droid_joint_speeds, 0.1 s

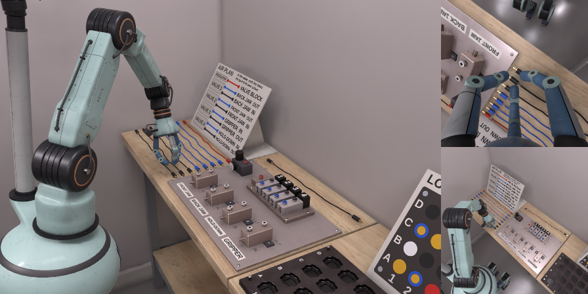R joints -33 25 109 -25 56 -32, 364 167 57, -5 -35 -94, 13 93 -35, 23, tips 0 -19 146, 16 9 147, -17 9 147. Torso joints 255. Camera -279 -1015 755, 53 73 -44, 81 -59 -2

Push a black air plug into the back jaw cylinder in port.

[0.00, 0.18, -0.01, -0.07, -0.09, 0.20, 0.84, 0.000, 0.000, 0.000, 0.000, 0.000, 0.000, 0.000, 0.000, 0.000, 0.000]
